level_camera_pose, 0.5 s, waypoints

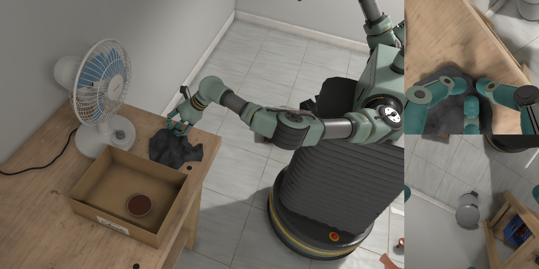R 344 586 1258, 0 100 0, -38 0 -93, 142, tips 0 -82 147, 71 41 147, -71 41 147. L -44 920 824, -50 87 3, 49 25 83, 14, tips 0 15 146, 13 -8 147, -13 -8 147. Camera 939, 4 75 65, 100 -6 0
R586646564500600500462500407142t500500500i500500500m500500500 L489730456450587503549525583014t500500500i500500500m500500500

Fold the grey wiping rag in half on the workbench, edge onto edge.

L490731456450587503549525584000t500492501i491505500m508505500
